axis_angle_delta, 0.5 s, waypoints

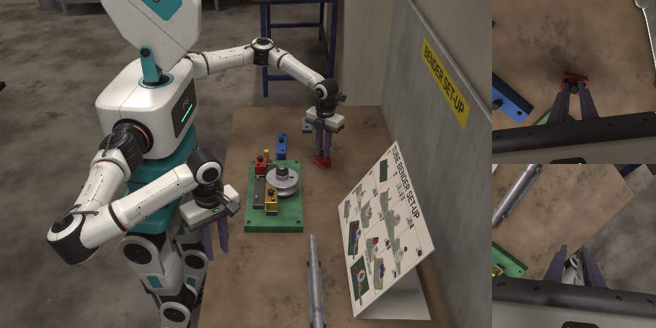R 331 -390 210, 0 0 -100, -71 -70 0, 30. L 544 259 56, 0 0 -100, 88 -47 0, 18. Base. Camera 602 -1100 1038, -20 77 -60, 98 21 -6

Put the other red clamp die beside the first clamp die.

right position: -0.1 0.0 0.0
left position: -0.2 -0.4 5.8; rotation: -0.04 -0.07 -1.00 1.7; gripper: 0.0
base: 0.0 0.0 0.0
